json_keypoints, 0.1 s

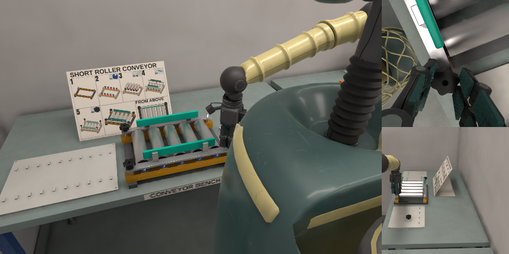R 499 -63 104, 0 0 -100, 76 -65 0, 36. Base. Camera -157 282 659, 79 -24 -56, -31 -95 -2
{"arm": {"points": [499.0, -62.9, 224.4, 477.8, -44.7, 104.5, 520.2, -80.8, 104.4]}, "base": [0.0, 0.0, 0.000]}

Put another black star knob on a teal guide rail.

{"arm": {"points": [499.8, -62.5, 220.2, 482.6, -46.9, 100.3, 516.9, -77.6, 100.2]}}
